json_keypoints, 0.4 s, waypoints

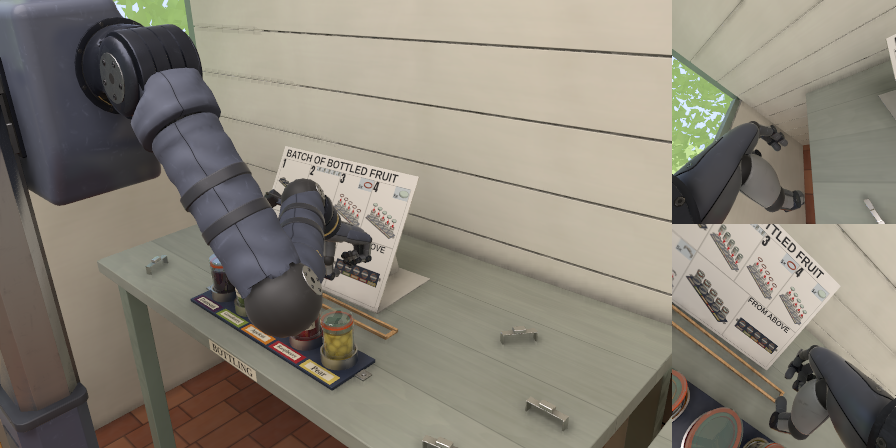R 415 -191 138, 3 1 -100, 100 8 3, 15, tips 17 26 107, 17 68 107, 6 43 74, -10 40 66, -21 39 60. L 368 470 320, 0 0 -100, -91 -42 0, 69, tips 16 -5 125, 23 -88 125, 7 -89 126, -10 -40 66, -21 -39 60. Base. Camera -304 -963 700, 62 68 -40, 72 -69 -6
{"right": {"points": [412.0, -191.8, 258.4, 397.6, -192.4, 138.0, 432.7, -189.5, 138.9], "thumb": [17.1, 25.6, 106.5], "index": [17.3, 68.5, 107.4], "middle": [6.1, 43.4, 74.2], "ring": [-9.7, 40.4, 65.6], "little": [-21.1, 38.7, 59.6]}, "left": {"points": [368.0, 470.7, 440.2, 328.1, 451.7, 320.2, 408.5, 489.1, 320.2], "thumb": [15.6, -5.0, 124.6], "index": [23.4, -88.2, 125.4], "middle": [6.5, -89.0, 125.6], "ring": [-10.1, -40.1, 65.9], "little": [-21.4, -38.6, 59.8]}, "base": [0.0, 0.0, 0.000]}

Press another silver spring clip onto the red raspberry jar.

{"right": {"points": [401.3, -342.9, 258.0, 388.1, -344.8, 137.4, 423.7, -340.3, 138.8], "thumb": [17.1, 24.9, 105.8], "middle": [6.1, 43.2, 73.8], "ring": [-9.8, 40.7, 65.2], "little": [-20.8, 38.7, 59.6]}, "left": {"points": [368.0, 470.5, 440.2, 328.0, 451.5, 320.2, 408.6, 489.0, 320.2], "thumb": [15.8, -5.1, 124.6], "index": [23.5, -88.4, 125.4], "middle": [6.5, -89.2, 125.6], "ring": [-10.2, -40.6, 65.8], "little": [-21.0, -39.1, 59.5]}, "base": [0.2, 0.0, 0.000]}
